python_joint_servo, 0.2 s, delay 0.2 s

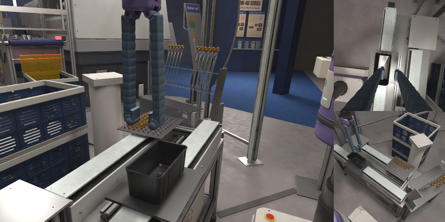R joints -36 47 102 -1 31 126, 605 408 297, -1 -1 -100, 100 0 -1, 44. Torso joints 209. Camera 307 913 507, 40 -86 -31, -91 -42 2
arm.servo_j([-0.621, 0.829, 1.777, -0.010, 0.547, 2.198])
arm.gripper.move(0.044)
torso.move(0.209)

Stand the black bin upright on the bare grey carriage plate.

finish()
